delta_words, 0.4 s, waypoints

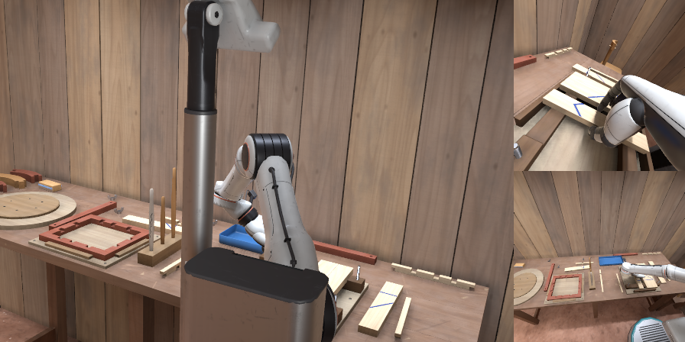R 132 716 1482, 24 96 12, 88 -16 -45, 26, tips 20 35 177, 21 101 178, 9 64 90, -14 60 79, -31 59 72. Base. Camera 790, 2 27 96, 100 -6 0

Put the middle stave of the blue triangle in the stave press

R right 12 up 6 near 8 tipnear 4 tipright 8 open 8t501493500i501503500m500498514r500498510l502497511 B500500500
